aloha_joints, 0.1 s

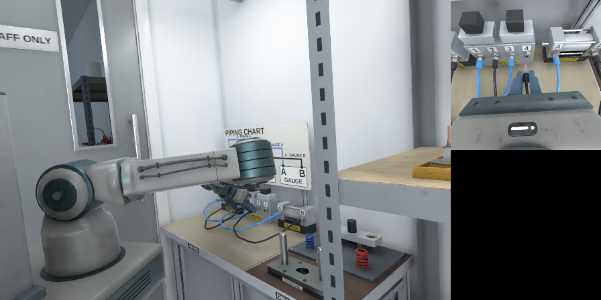R joints 73 86 77 117 -142 74 -90, 610 -245 76, 59 -45 -67, -56 -82 6, 13. Torso joints 538. Base. Camera -398 -489 389, 95 31 -8, 30 -95 -8
[1.275, 1.494, 1.342, 2.042, -2.477, 1.295, -1.569, 0.12, 0.538, 0.000, 0.000, 0.000]

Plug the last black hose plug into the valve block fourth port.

[1.254, 1.517, 1.317, 1.981, -2.503, 1.273, -1.572, 0.00, 0.540, 0.000, 0.000, 0.000]
